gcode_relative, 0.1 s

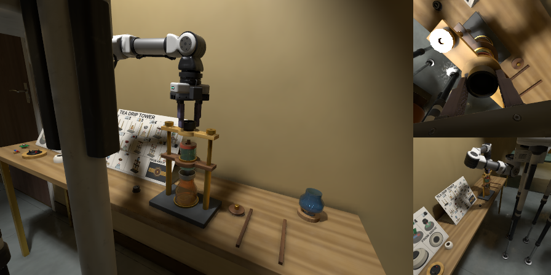R 486 -150 304, 0 0 -100, 77 -64 0, 44. Base. Camera -72 -369 432, 92 26 -28, 29 -96 6

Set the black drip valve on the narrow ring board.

G91 G1 X0.0 Y-0.1 Z-1.1 A0.0 B0.0 C0.0 S32.6
